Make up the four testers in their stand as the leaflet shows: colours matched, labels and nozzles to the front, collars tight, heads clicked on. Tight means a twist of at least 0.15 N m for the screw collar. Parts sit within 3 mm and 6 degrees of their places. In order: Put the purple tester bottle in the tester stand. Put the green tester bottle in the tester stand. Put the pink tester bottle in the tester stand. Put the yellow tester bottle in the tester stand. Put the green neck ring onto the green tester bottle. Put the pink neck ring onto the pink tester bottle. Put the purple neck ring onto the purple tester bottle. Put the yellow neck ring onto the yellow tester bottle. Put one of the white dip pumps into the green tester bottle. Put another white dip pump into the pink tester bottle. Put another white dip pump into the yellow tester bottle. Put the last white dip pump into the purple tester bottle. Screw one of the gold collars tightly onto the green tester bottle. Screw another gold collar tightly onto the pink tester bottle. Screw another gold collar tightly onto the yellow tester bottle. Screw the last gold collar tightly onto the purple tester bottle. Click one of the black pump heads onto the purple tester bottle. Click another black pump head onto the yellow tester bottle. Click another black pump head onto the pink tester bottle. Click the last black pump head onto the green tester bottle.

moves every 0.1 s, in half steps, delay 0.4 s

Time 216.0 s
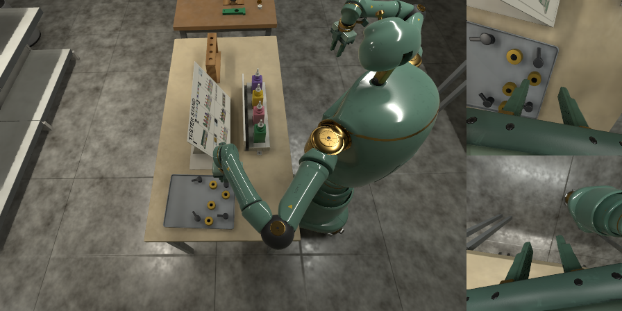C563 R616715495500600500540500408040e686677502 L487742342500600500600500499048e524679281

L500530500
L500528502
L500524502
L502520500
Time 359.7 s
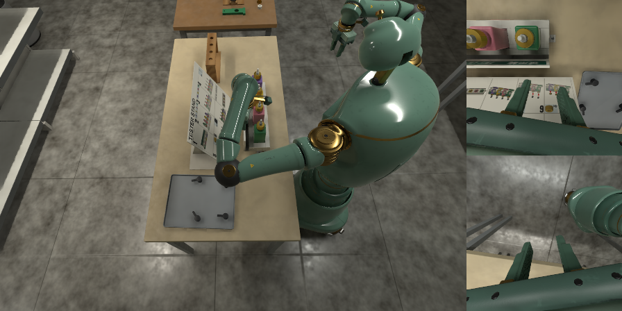C563 R616715495500600500540500408040e686677502 L503715392500600501477501403047e491680324

L480530408500494500500
L484530410500494500500
L486526410e579474438
L484528404500496500500
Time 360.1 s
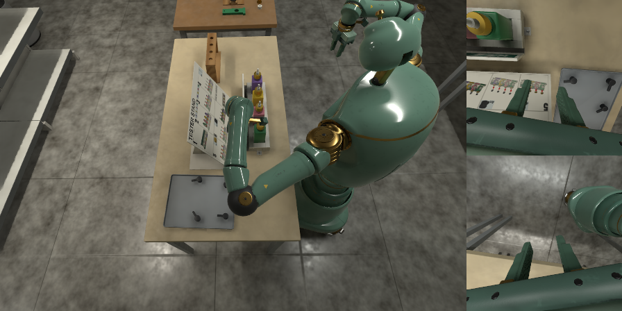C563 R616715495500600500540500408040e686677502 L499718372500600500482500402043e503677301

L482532400500494500500
L480532404498494502500
L480532412498494502500e557504473
L480538418
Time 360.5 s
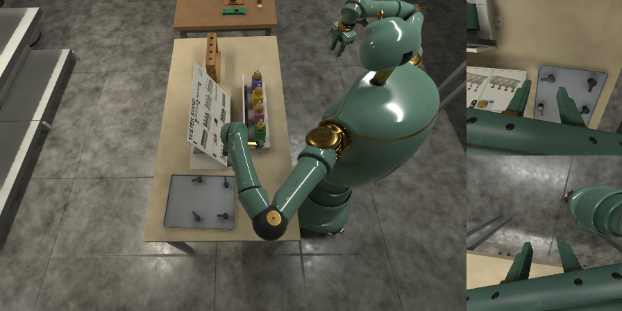C563 R616715495500600500540500408040e686677502 L495725352500600500485500401043e520669284

L480546424500496500500
L479556434
L479566446e508524494
L481564462
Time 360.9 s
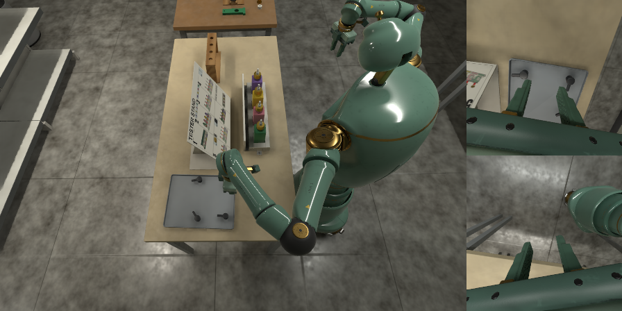C563 R616715495500600500540500408040e686677502 L491732331500600500490500400043e536668275

L482556476
L488544488
L494534496
L496528500e492514502
